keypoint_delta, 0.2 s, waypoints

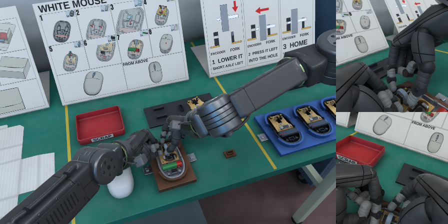R -22 550 386, -41 87 -26, -29 14 95, 16, tips 13 19 104, 13 60 106, 5 36 62, -8 34 56, -18 33 50. L -38 564 379, 58 81 9, -3 14 -99, 0, tips 18 -37 68, 16 -32 100, 6 -36 63, -8 -34 55, -19 -33 50. Camera 596, -2 74 67, 100 3 0

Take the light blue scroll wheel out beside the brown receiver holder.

R498506500499500504501499496t500500500i500500500m500500499r500500500l500500500 L500505500500500500500500500t501499500i497493503m500500500r500500501l500500500
